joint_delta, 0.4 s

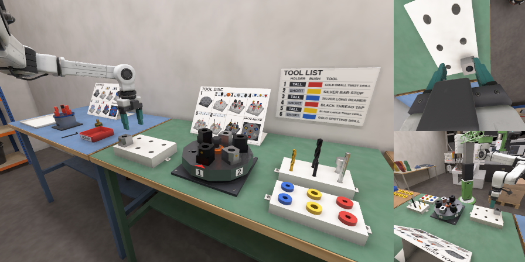R joints -31 81 101 95 -80 -80 69, 772 -150 155, 0 0 -100, -71 71 0, 67. Torso joints 555. Base. Camera -59 -325 415, 92 -13 -36, -16 -99 -4

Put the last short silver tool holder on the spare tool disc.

R441481531467514535540500 T499 B500500500
